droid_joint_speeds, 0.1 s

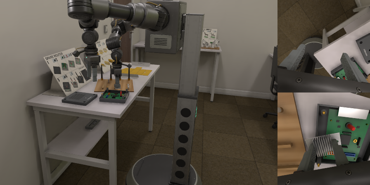R joints 78 1 -113 104 -70 -17 -15, 373 -29 81, -1 0 -100, -47 88 0, 35. L joints 108 56 -120 136 -72 -4 31, 371 350 237, 1 0 -100, 70 -71 0, 80. Torso joints 855. Base. Camera -197 1456 596, 25 -91 -34, -96 -28 2

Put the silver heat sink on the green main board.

[-0.03, -0.34, 0.03, -0.34, 0.01, 0.16, 0.70, 1.00, -0.01, 0.00, 0.00, -0.01, 0.00, 0.00, -0.01, 0.27, 0.001, 0.000, 0.000, 0.00]
